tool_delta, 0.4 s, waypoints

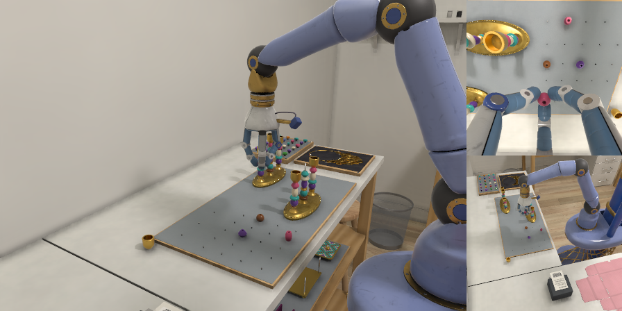R 71 333 902, 1 100 1, -88 1 -47, 12, tips 0 -14 146, 12 7 147, -12 7 146. Base. Camera 1330, 0 33 94, 100 0 0

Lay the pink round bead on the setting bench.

R507646521499500499488t500506497i490495495m508495496 B500500500
